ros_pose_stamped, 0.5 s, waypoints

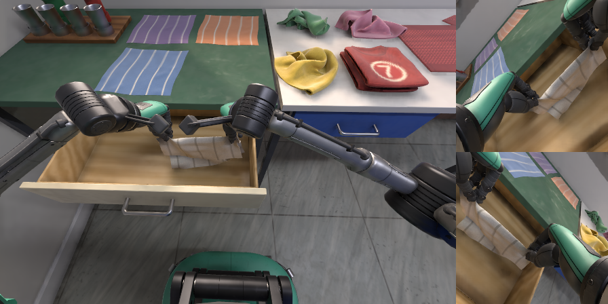R 486 12 763, 0 0 -100, 97 24 0, 0, tips 14 38 125, 18 50 125, 4 49 126, -13 47 122, -28 49 110. L 484 187 764, 0 0 -100, -98 22 0, 0, tips 15 -41 125, 23 -51 126, 4 -51 125, -13 -47 122, -27 -49 109. Base. Camera 198 3 1152, 52 3 -85, 4 -100 -1
right_pose: {position: {x: 0.4859, y: 0.0115, z: 0.7631}, orientation: {x: 0.616, y: 0.788, z: 0.000, w: 0.003}}
right_gripper: {position: 0.0000}
right_thumb: {thumb_x: 0.0140, thumb_y: 0.0376, thumb_z: 0.1250}
right_index: {index_x: 0.0181, index_y: 0.0502, index_z: 0.1254}
right_middle: {middle_x: 0.0037, middle_y: 0.0488, middle_z: 0.1264}
right_ring: {ring_x: -0.0127, ring_y: 0.0468, ring_z: 0.1219}
right_little: {little_x: -0.0277, little_y: 0.0488, little_z: 0.1096}
left_pose: {position: {x: 0.4840, y: 0.1871, z: 0.7644}, orientation: {x: 0.624, y: -0.781, z: 0.003, w: 0.000}}
left_gripper: {position: 0.0000}
left_thumb: {thumb_x: 0.0153, thumb_y: -0.0410, thumb_z: 0.1251}
left_index: {index_x: 0.0228, index_y: -0.0511, index_z: 0.1259}
left_middle: {middle_x: 0.0045, middle_y: -0.0506, middle_z: 0.1254}
left_ring: {ring_x: -0.0127, ring_y: -0.0472, ring_z: 0.1218}
left_little: {little_x: -0.0271, little_y: -0.0488, little_z: 0.1092}
base: {forward: 0.0000, left: 0.0000, turn_left: 0.000}

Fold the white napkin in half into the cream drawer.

right_pose: {position: {x: 0.5074, y: 0.0116, z: 0.7476}, orientation: {x: 0.625, y: 0.781, z: 0.000, w: 0.004}}
right_thumb: {thumb_x: 0.0180, thumb_y: 0.0637, thumb_z: 0.1142}
right_index: {index_x: 0.0191, index_y: 0.0360, index_z: 0.1195}
right_middle: {middle_x: 0.0049, middle_y: 0.0409, middle_z: 0.1224}
right_ring: {ring_x: -0.0127, ring_y: 0.0467, ring_z: 0.1219}
right_little: {little_x: -0.0276, little_y: 0.0493, little_z: 0.1095}
left_pose: {position: {x: 0.5049, y: 0.1868, z: 0.7507}, orientation: {x: 0.632, y: -0.775, z: 0.003, w: -0.002}}
left_gripper: {position: 0.0005}
left_thumb: {thumb_x: 0.0182, thumb_y: -0.0667, thumb_z: 0.1137}
left_index: {index_x: 0.0197, index_y: -0.0367, index_z: 0.1201}
left_middle: {middle_x: 0.0049, middle_y: -0.0443, middle_z: 0.1225}
left_little: {little_x: -0.0275, little_y: -0.0496, little_z: 0.1092}
base: {forward: -0.0001, left: 0.0000, turn_left: 0.000}
